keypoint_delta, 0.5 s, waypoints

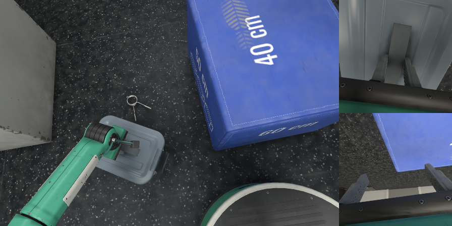R 503 412 443, -2 83 56, -99 7 -13, 110. L -266 771 127, 0 100 0, -35 0 -94, 29. Camera 1006, -10 94 32, 99 10 0

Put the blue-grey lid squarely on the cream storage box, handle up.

R500500500500501500500500500 L497535503510500528489500474
